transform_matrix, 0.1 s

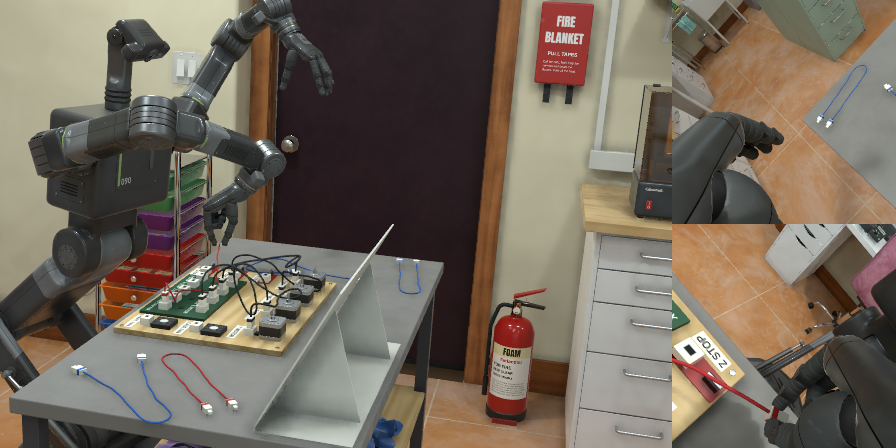R 383 -49 926, 0 1 -100, -85 -53 0, 0, tips 15 36 125, 16 58 126, 6 44 68, -10 40 61, -21 40 55. L 406 269 1261, 0 0 -100, -100 0 0, 96, tips 15 12 123, 21 -106 124, 4 -106 125, -13 -107 122, -28 -104 102. Base. Camera 1560 -1706 1498, -45 86 -25, 88 48 5
right matrix: 0.532 -0.846 -0.004 0.383 -0.846 -0.532 0.006 -0.049 -0.007 0.000 -1.000 0.926; gripper: 0.000; thumb: 0.015 0.036 0.125; index: 0.016 0.058 0.126; middle: 0.006 0.044 0.068; ring: -0.010 0.040 0.061; little: -0.021 0.040 0.055
left matrix: 0.001 -1.000 0.000 0.406 -1.000 -0.001 -0.003 0.269 0.003 0.000 -1.000 1.261; gripper: 0.096; thumb: 0.015 0.012 0.123; index: 0.021 -0.106 0.124; middle: 0.004 -0.106 0.125; ring: -0.013 -0.107 0.122; little: -0.028 -0.104 0.102
base: 0.000 0.000 0.000

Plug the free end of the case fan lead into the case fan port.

right matrix: 0.183 -0.983 -0.002 0.381 -0.983 -0.183 0.005 -0.046 -0.006 0.001 -1.000 0.940; thumb: 0.016 0.045 0.122; index: 0.018 0.049 0.123; middle: 0.006 0.044 0.067; ring: -0.010 0.041 0.060; little: -0.021 0.040 0.054
left matrix: 0.001 -1.000 0.001 0.405 -1.000 -0.001 -0.003 0.268 0.003 -0.001 -1.000 1.261
